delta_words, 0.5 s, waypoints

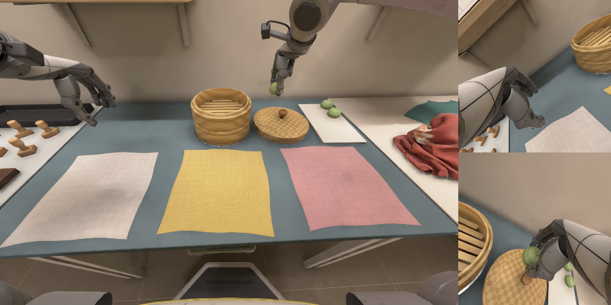R 159 215 510, 0 100 0, 11 0 99, 41, tips 14 21 134, 26 78 135, 7 78 135, -11 46 60. L -318 201 337, 0 99 10, 0 10 -99, 55, tips 13 -15 134, 24 -86 136, 7 -86 135, -11 -87 131. Base. Head 0 46. Camera 1155, 0 72 69, 100 0 0

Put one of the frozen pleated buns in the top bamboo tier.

R left 192 up 5 near 31 ccw 3 close 15t501512498i499494499m500493499r500499500 L right 0 open 1t500501500i500500500r500501500
